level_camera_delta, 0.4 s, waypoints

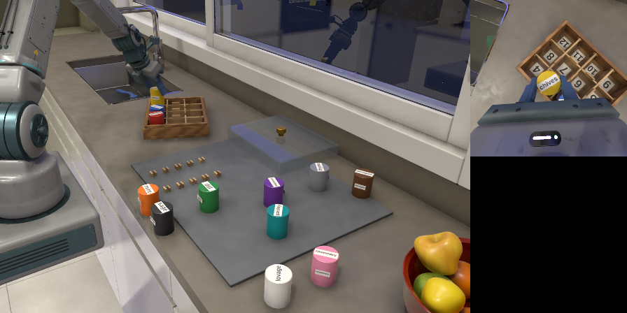R -267 454 1362, 26 87 42, 85 0 -53, 45. Base. Camera 563, 0 46 89, 100 0 0

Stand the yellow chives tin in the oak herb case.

R500541499500500500490 B500500500
